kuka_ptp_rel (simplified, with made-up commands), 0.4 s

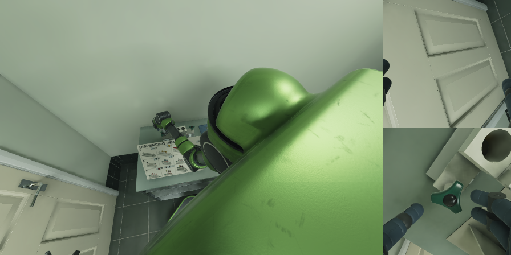R joints 17 14 79 16 -56 154, 606 -350 143, 0 0 -100, -100 -8 0, 55, tips 0 -37 145, 12 35 147, -12 36 147. L joints 36 -13 113 2 -96 -20, 427 422 184, 68 18 -71, -68 -18 -71, 126, tips 0 75 145, 12 -74 147, -12 -74 147. Torso joints 819. Base. Head -52 55. Camera 78 -57 994, 35 -45 -82, -79 -61 0

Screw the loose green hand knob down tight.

R: PTP_REL {A1 1.79, A2 1.53, A3 -2.26, A4 10.12, A5 -6.35, A6 -18.48}
R: GRIP(55.8)
